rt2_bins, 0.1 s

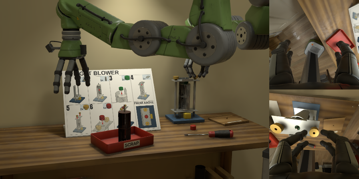R 524 -461 1081, -14 6 -99, -42 -91 0, 35, tips 19 -26 146, 18 25 147, -18 25 146, -18 -25 147. L 516 279 1116, 0 0 -100, 45 -89 0, 126, tips 18 74 147, 18 -74 147, -18 -74 147, -18 74 147. Base. Camera -372 916 1298, 68 -71 -18, -72 -69 0

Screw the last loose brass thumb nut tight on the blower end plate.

0 128 128 128 128 128 129 184 128 128 128 128 128 128 128 128 128 128 128 128 128 128 128 128 128 128 0 128 128 128 128 128 128 128 128 128 128 128 128 128 128 128
